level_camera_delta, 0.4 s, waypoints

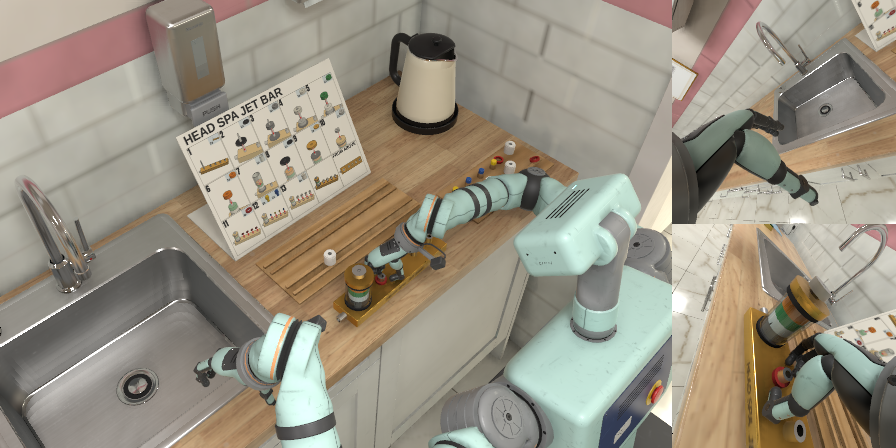R 80 1094 853, -3 100 -2, -100 -4 -8, 23, tips 13 14 90, 14 62 91, 5 37 62. L -148 846 469, -1 100 0, 93 1 -38, 81, tips 13 10 103, 18 -89 104, 3 -90 105. Base. Camera 1118, -1 73 68, 100 1 0

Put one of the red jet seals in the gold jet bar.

R503487502501500502493t501505501i500495500m500500501 L500500500 B500500500
